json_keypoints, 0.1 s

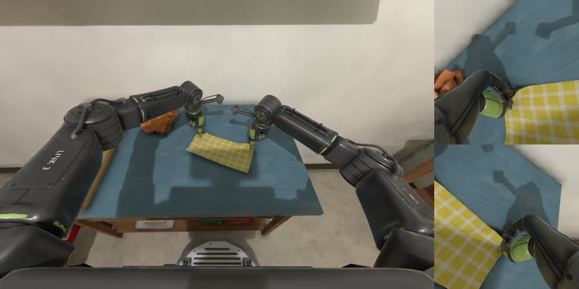R 524 -148 786, -37 9 -93, 90 -22 -38, 2, tips 16 40 123, 23 57 125, 6 56 124, -10 42 60, -21 40 54. L 594 77 786, -41 -3 -91, -91 -6 41, 2, tips 16 -39 123, 23 -57 125, 6 -57 125, -10 -40 61, -22 -40 54. Base. Head 0 51. Camera 100 0 1330, 62 0 -78, 0 -100 0
{"right": {"points": [568.1, -158.6, 897.3, 514.3, -145.7, 790.3, 533.7, -150.5, 782.1], "thumb": [15.8, 39.9, 123.0], "index": [23.3, 57.1, 124.8], "middle": [6.3, 55.9, 124.5], "ring": [-10.2, 41.6, 60.0], "little": [-21.3, 40.2, 54.2]}, "left": {"points": [643.2, 80.7, 895.7, 584.3, 76.7, 790.7, 604.5, 78.0, 781.6], "thumb": [15.5, -39.4, 123.0], "index": [23.3, -56.5, 125.0], "middle": [5.8, -56.7, 124.5], "ring": [-10.1, -40.3, 60.7], "little": [-21.7, -40.0, 54.2]}, "base": [0.0, 0.0, 0.000], "head": [0.002, 0.899]}

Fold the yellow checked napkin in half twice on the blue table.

{"right": {"points": [573.2, -160.0, 898.0, 510.4, -144.9, 794.8, 547.6, -154.0, 779.1], "thumb": [14.8, 26.9, 125.0], "index": [23.3, 66.2, 125.8], "middle": [6.3, 65.9, 125.5], "ring": [-10.2, 41.2, 62.6], "little": [-20.9, 39.0, 59.2]}, "left": {"points": [647.4, 80.2, 896.5, 580.2, 75.7, 795.1, 617.2, 78.1, 778.6], "thumb": [14.5, -27.4, 125.0], "index": [23.3, -65.5, 126.0], "middle": [6.8, -65.7, 125.5], "ring": [-10.3, -40.2, 65.0], "little": [-21.0, -38.8, 59.2]}, "base": [0.1, 0.0, 0.000], "head": [0.002, 0.897]}
